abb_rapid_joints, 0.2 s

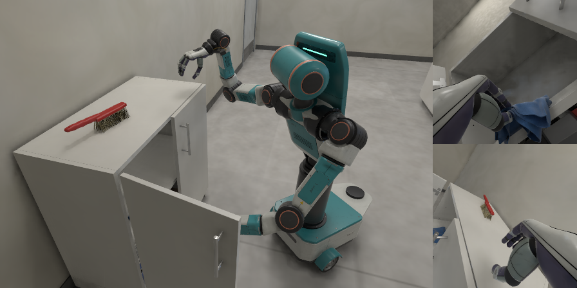R joints 25 69 65 124 81 -101 16, 435 -471 905, 37 -2 -93, 93 -5 37, 48, tips 15 16 122, 21 79 123, 4 79 123, -13 79 120, -28 81 107. L joints 57 6 -55 57 23 29 9, 728 -141 496, 65 -65 -38, -27 27 -92, 1, tips 14 -35 123, 21 -51 119, 4 -51 120, -13 -48 120, -28 -56 107. Torso joints 58. Camera 910 729 1350, -39 -75 -54, -89 46 0
T_ROB_R: MoveAbsJ [24.6,68.9,65.1,123.8,81.0,-101.3,16.0], vmax, fine, tool0;
T_ROB_R: g_MoveTo 48.3;
T_ROB_R: Set_thumb [14.9,15.8,122.0];
T_ROB_R: Set_index [20.9,78.7,123.1];
T_ROB_R: Set_middle [3.8,79.4,122.9];
T_ROB_R: Set_ring [-12.5,79.4,119.6];
T_ROB_R: Set_little [-27.9,81.2,106.5];
T_ROB_L: MoveAbsJ [57.4,6.0,-55.3,57.3,22.6,28.5,8.9], vmax, fine, tool0;
T_ROB_L: g_MoveTo 1.1;
T_ROB_L: Set_thumb [14.3,-34.6,123.1];
T_ROB_L: Set_index [20.7,-50.7,119.1];
T_ROB_L: Set_middle [4.3,-50.7,119.9];
T_ROB_L: Set_ring [-12.6,-47.7,119.7];
T_ROB_L: Set_little [-28.1,-56.0,107.4];
Set_torso [58.4];

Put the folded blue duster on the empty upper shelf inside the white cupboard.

T_ROB_R: g_MoveTo 47.9;
T_ROB_R: Set_thumb [15.0,15.8,122.0];
T_ROB_R: Set_index [20.8,78.9,123.1];
T_ROB_R: Set_middle [3.9,79.5,122.8];
T_ROB_R: Set_ring [-12.5,78.8,119.6];
T_ROB_R: Set_little [-27.8,81.5,106.9];
T_ROB_L: MoveAbsJ [57.8,3.8,-56.3,49.6,21.6,36.4,9.9], vmax, fine, tool0;
T_ROB_L: g_MoveTo 0.0;
T_ROB_L: Set_thumb [14.7,-39.7,121.7];
T_ROB_L: Set_index [21.2,-49.0,118.6];
T_ROB_L: Set_middle [4.4,-49.6,119.3];
T_ROB_L: Set_ring [-12.6,-48.3,119.6];
T_ROB_L: Set_little [-28.0,-56.0,107.8];
